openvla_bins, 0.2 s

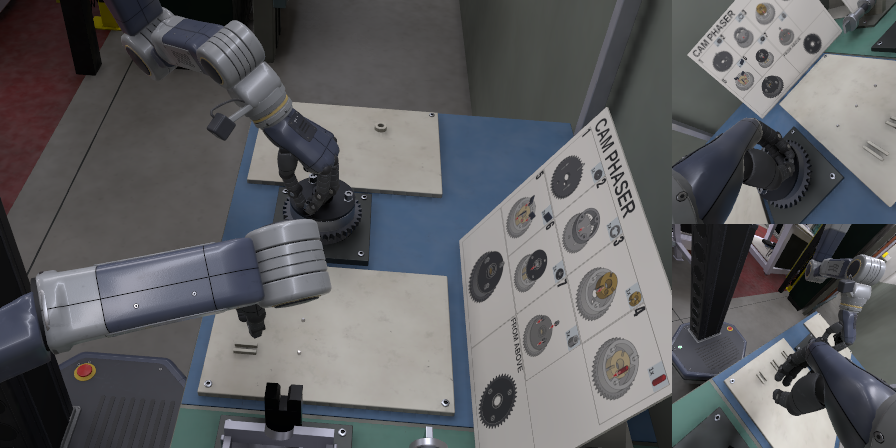R -96 110 877, -4 72 69, -28 -67 69, 10, tips 15 35 125, 23 59 125, 6 60 125, -10 40 66, -21 39 60. L -42 -34 1094, -5 72 69, -95 -24 19, 0, tips 16 -39 124, 24 -56 125, 6 -52 125, -10 -43 57, -22 -41 52. Base. Camera 802, 4 -72 -69

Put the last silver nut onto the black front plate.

128 128 128 128 128 128 28 128 128 128 128 128 128 128 128 128 128 128 128 128 128 128 128 128 128 124 191 187 0 128 128 128 128 129 128 128 128 128 128 128 128 128 127 128 128 128 128
